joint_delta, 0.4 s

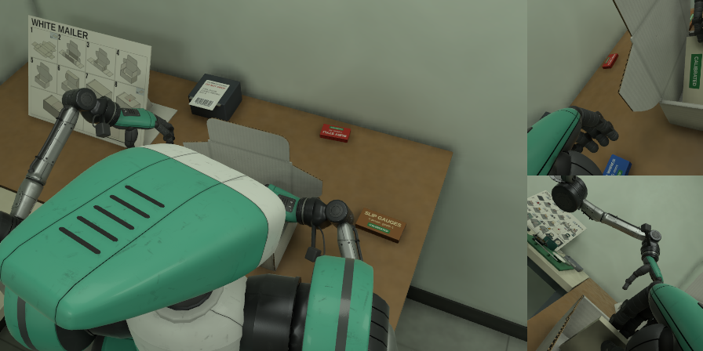R joints 6 14 -16 108 85 -68 -72, 392 27 101, 14 65 -75, 3 75 66, 3, tips 18 40 122, 21 59 126, 4 56 124, -12 53 122, -28 56 109. L joints 39 50 -20 88 85 -80 -36, 517 288 156, -6 -11 -99, -62 78 -4, 68, tips 15 -7 124, 21 -89 125, 4 -91 125, -12 -90 122, -27 -93 108. Torso joints 324. Base. Camera -295 -204 1094, 63 17 -76, 19 -98 -6

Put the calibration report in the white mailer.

R491518452539327546652508t499494500i500506499m500507500r500506499l500508500 L491443468436367628675501t500502500i500501500m500501500r500500500l500501501 B500500500
